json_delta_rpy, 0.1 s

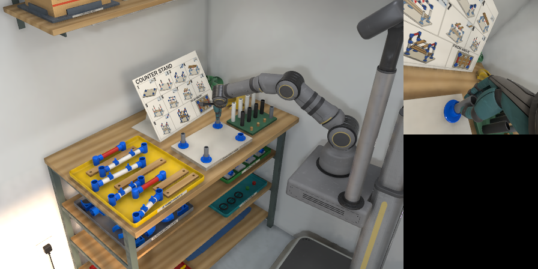R 634 -11 77, 3 -4 -100, 52 -85 5, 13, tips 12 26 104, 18 52 106, 3 51 105. Base. Camera -291 1342 1097, 50 -66 -57, -80 -60 0

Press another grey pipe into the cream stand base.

{"arm": {"position": {"x": 0.0, "y": -0.3, "z": -2.3}, "grip": 0.00}}
